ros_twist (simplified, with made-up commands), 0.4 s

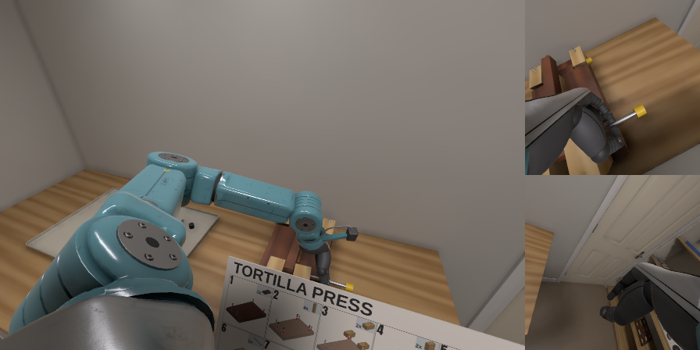R 419 -201 404, 0 0 -100, 100 0 0, 7, tips 15 31 124, 15 63 125, 7 44 74. L 407 326 73, -16 -54 -83, -62 -60 51, 0, tips 18 -36 106, 19 -54 107, 6 -45 63. Base. Head 60 31. Camera 86 78 615, 43 74 -52, 87 -50 0

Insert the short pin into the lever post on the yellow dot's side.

right_twist: {linear: {x: 0.000, y: 0.000, z: 0.000}, angular: {x: 0.00, y: 0.00, z: 0.00}}
right_gripper: {position: 0.007}
right_thumb: {thumb_x: 0.000, thumb_y: 0.000, thumb_z: 0.000}
right_index: {index_x: 0.000, index_y: 0.000, index_z: 0.000}
right_middle: {middle_x: 0.000, middle_y: 0.000, middle_z: 0.000}
left_twist: {linear: {x: -0.022, y: 0.026, z: 0.000}, angular: {x: 0.00, y: 0.00, z: 0.00}}
left_gripper: {position: 0.000}
left_thumb: {thumb_x: 0.000, thumb_y: 0.000, thumb_z: 0.000}
left_index: {index_x: 0.000, index_y: 0.000, index_z: 0.000}
left_middle: {middle_x: 0.000, middle_y: 0.000, middle_z: 0.000}
cmd_vel: {linear: {x: 0.000, y: 0.000}, angular: {z: 0.000}}
head: {pan: 0.00, tilt: 0.00}
